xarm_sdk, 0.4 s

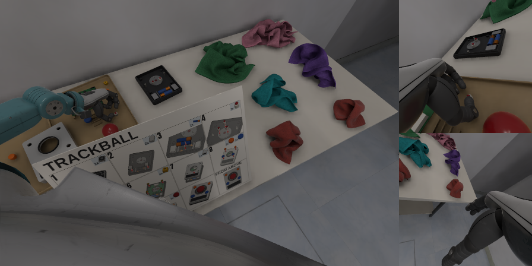R 392 -410 189, 0 0 -100, 100 0 0, 96, tips 15 -12 123, 21 106 124, 4 106 125. L 396 445 19, 9 -25 -96, -99 -16 -5, 11, tips 18 -28 107, 18 -65 108, 7 -43 74. Base. Head 20 60. Camera 123 23 569, 47 17 -87, 34 -94 0
right.set_servo_cartesian([391.6, -409.9, 188.8, -180.0, 0.0, 90.0])
right.set_gripper_position(850)
right.move_thumb(15.0, -11.9, 123.1)
right.move_index(21.2, 105.6, 124.2)
right.move_middle(4.0, 106.2, 125.3)
left.set_servo_cartesian([396.2, 444.6, 19.4, -176.8, -15.0, -81.6])
left.set_gripper_position(94)
left.move_thumb(17.8, -28.4, 106.7)
left.move_index(17.7, -64.9, 107.7)
left.move_middle(6.7, -43.1, 73.8)
base.move(0.0, 0.0, 0.0)
head.move(20.0, 60.1)

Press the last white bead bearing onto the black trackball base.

right.set_servo_cartesian([391.6, -410.0, 188.7, -180.0, 0.0, 90.0])
left.set_servo_cartesian([395.6, 448.7, 20.7, -176.2, -0.4, -85.2])
left.set_gripper_position(93)
left.move_thumb(17.7, -28.0, 107.0)
left.move_index(17.7, -64.8, 107.7)
left.move_middle(6.7, -43.1, 73.9)
base.move(0.1, -0.1, 0.0)
head.move(19.9, 60.2)
